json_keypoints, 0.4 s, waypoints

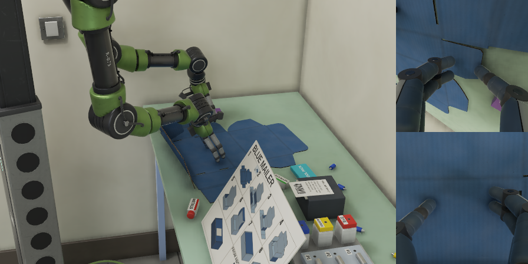R 505 -38 22, 38 -5 -92, -2 -100 5, 76, tips 0 -47 145, 12 46 147, -12 47 146. L 590 156 35, 12 -47 -87, 16 88 -45, 28, tips 0 27 147, 12 -18 147, -12 -18 146. Base. Camera -296 -1551 1043, 39 79 -48, 90 -44 0
{"right": {"points": [459.0, -32.1, 132.4, 505.9, 9.8, 19.5, 504.1, -86.2, 24.0], "thumb": [0.0, -47.1, 145.2], "index": [11.5, 45.6, 146.6], "middle": [-11.5, 46.6, 146.3]}, "left": {"points": [576.0, 213.3, 139.8, 593.8, 177.3, 24.3, 586.0, 135.5, 46.0], "thumb": [0.0, 26.7, 147.1], "index": [11.5, -18.1, 147.1], "middle": [-11.5, -18.2, 146.3]}, "base": [0.0, 0.0, 0.000]}

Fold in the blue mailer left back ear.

{"right": {"points": [458.5, -32.5, 115.5, 504.6, 9.2, 2.3, 503.0, -86.1, 6.8], "thumb": [0.0, -52.4, 145.7], "index": [11.5, 46.5, 146.5], "middle": [-11.5, 34.1, 147.4]}, "left": {"points": [575.6, 196.8, 174.1, 592.3, 152.6, 62.6, 587.0, 125.2, 77.2], "thumb": [0.0, 9.3, 143.1], "index": [11.5, -17.9, 147.1], "middle": [-11.5, -18.3, 146.4]}, "base": [-0.1, 0.0, 0.000]}
